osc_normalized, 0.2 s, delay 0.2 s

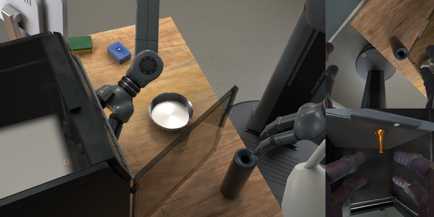R 674 -547 976, 84 -33 -44, 36 93 0, 47, tips 22 -33 176, 22 33 176, -22 33 176, -22 -33 176. L 593 -39 1159, 0 0 -100, 0 -100 0, 151, tips 22 88 176, 22 -88 176, -22 -88 176, -22 88 176. Camera 1107 -204 1907, -55 -17 -82, -39 92 7

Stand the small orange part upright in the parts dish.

[0.114, -0.036, -0.065, 0.000, 0.000, 0.000, 0.48, 0.000, 0.027, 0.000, 0.000, -0.030, -0.003, 0.000, -0.030, -0.003, 0.000, 0.030, -0.003, 0.000, 0.000, 0.000, 0.000, 0.000, 0.000, -1.00, 0.000, 0.000, 0.000, 0.000, 0.000, 0.000, 0.000, 0.000, 0.000, 0.000, 0.000, 0.000]
